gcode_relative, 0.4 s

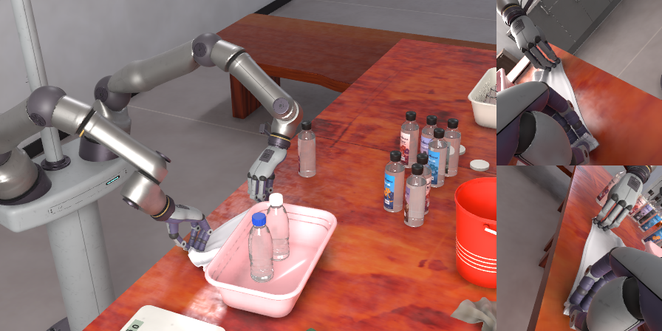R 559 -16 14, 7 -1 -100, 13 99 0, 2, tips 18 48 131, 24 64 135, 5 69 135, -14 71 134. L 568 275 15, 9 0 -100, 2 100 0, 3, tips 18 -47 132, 24 -65 135, 5 -68 136, -13 -70 134. Camera 1712 -996 1096, -60 63 -49, 75 66 -6

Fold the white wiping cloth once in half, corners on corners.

T1 G91 G1 X0.5 Y4.4 Z-0.1 A0.0 B0.0 C0.0 S0.0
T1 M100 (thumb) 0.3 5.3 -1.3
T1 M100 (index) -0.4 -6.4 -1.2
T1 M100 (middle) 0.0 -5.7 -0.6
T1 M100 (ring) 0.6 -5.8 0.0
T2 G91 G1 X-0.4 Y-4.8 Z-0.2 A0.0 B0.0 C0.0 S0.0
T2 M100 (thumb) 1.3 -8.8 -3.4
T2 M100 (index) -0.3 7.1 -2.5
T2 M100 (middle) 0.0 6.2 -0.8
T2 M100 (ring) 0.5 3.8 0.0
